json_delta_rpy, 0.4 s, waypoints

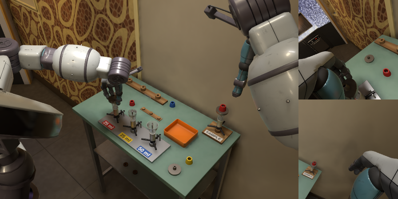R 678 -143 545, 0 0 -100, 100 0 0, 119, tips 21 -13 152, 30 130 154, 6 130 155. L 616 466 151, 0 0 -100, -1 -100 0, 46, tips 21 -24 153, 34 -92 155, 9 -91 154. Base. Camera 120 -386 934, 50 59 -63, 75 -66 -2

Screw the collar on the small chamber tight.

{"right": {"position": {"x": 0.1, "y": 0.0, "z": -0.1}, "thumb": {"thumb_x": 0.0, "thumb_y": 0.1, "thumb_z": 0.0}}, "left": {"position": {"x": 0.4, "y": 0.7, "z": 0.0}, "rotation": {"roll": 0.0, "pitch": 0.0, "yaw": -13.3}, "grip": 0.27, "thumb": {"thumb_x": 2.4, "thumb_y": -28.5, "thumb_z": -6.4}, "index": {"index_x": -1.8, "index_y": 15.8, "index_z": -3.1}, "middle": {"middle_x": -0.4, "middle_y": 12.8, "middle_z": -3.4}}}
